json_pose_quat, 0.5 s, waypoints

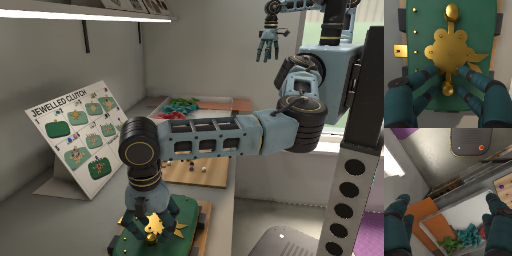R 364 -247 327, 0 0 -100, 0 100 0, 112, tips 19 -66 131, 19 66 131, -19 66 131, -19 -66 131. L 174 703 76, 9 -16 -98, -87 -50 0, 29, tips 19 22 131, 19 -23 131, -19 -23 131, -19 23 131. Base. Camera -167 1001 476, 58 -73 -36, -78 -62 0
{"right": {"position": [0.364, -0.247, 0.327], "rotation": [0.001, 0.000, -1.000, 0.000], "gripper": 0.112, "thumb": [0.019, -0.066, 0.131], "index": [0.019, 0.066, 0.131], "middle": [-0.019, 0.066, 0.131], "ring": [-0.019, -0.066, 0.131]}, "left": {"position": [0.174, 0.703, 0.076], "rotation": [0.046, 0.863, -0.498, 0.077], "gripper": 0.029, "thumb": [0.019, 0.022, 0.131], "index": [0.019, -0.023, 0.131], "middle": [-0.019, -0.023, 0.131], "ring": [-0.019, 0.023, 0.131]}, "base": [0.000, 0.000, 0.000]}

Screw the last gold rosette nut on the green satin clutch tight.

{"right": {"position": [0.365, -0.247, 0.327], "rotation": [0.001, 0.000, -1.000, -0.001]}, "left": {"position": [0.174, 0.703, 0.075], "rotation": [0.045, 0.868, -0.488, 0.079], "gripper": 0.019, "thumb": [0.019, 0.017, 0.131], "index": [0.019, -0.018, 0.131], "middle": [-0.019, -0.019, 0.131], "ring": [-0.019, 0.019, 0.131]}}
